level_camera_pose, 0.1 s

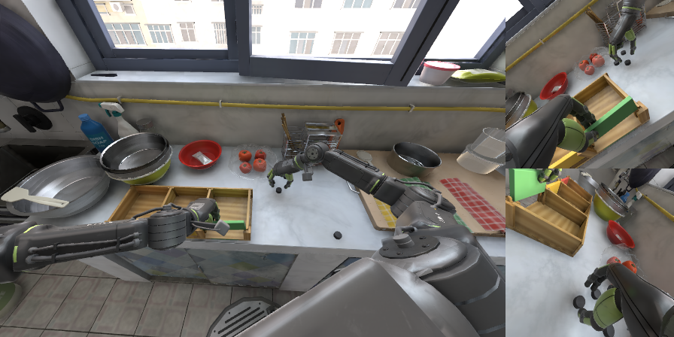R 116 566 464, 0 100 -1, -95 0 31, 39, tips 15 20 124, 24 74 125, 6 74 125, -10 40 66, -22 39 60. L -126 506 259, 9 100 3, -9 4 -99, 3, tips 16 -36 125, 24 -54 126, 6 -54 125, -10 -43 56, -22 -42 51. Base. Head -25 45. Camera 614, 0 71 71, 100 0 0
R529642366500600499405500531039t500500500i500500500m500500500r500500500l500500500 L469626315509600503491504401003t500500500i500500500m500500500r500500500l500500500 B500500500 E500500

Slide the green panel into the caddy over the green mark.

R529642366499600499405500531039r500500499 L469626315508600503491504401000t502472488i497513495m499512494l501501501
